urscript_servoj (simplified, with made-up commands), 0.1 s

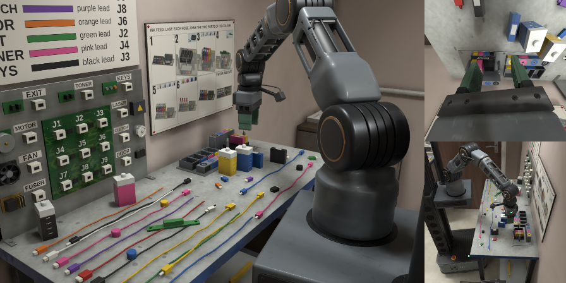R joints 49 42 78 0 59 -52, 419 -411 970, 0 0 -100, -5 100 0, 56. Torso joints 530. Base. Camera 4 690 1301, 42 -85 -32, -90 -44 0
servoj([0.8524, 0.7416, 1.3692, -0.0028, 1.0270, -0.8998])
rq_move(102)
set_torso([0.530])
set_base([0.000, 0.000, 0.0000])

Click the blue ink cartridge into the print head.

servoj([0.8590, 0.6941, 1.4440, 0.0006, 1.0040, -1.2744])
set_base([0.000, 0.000, 0.0002])
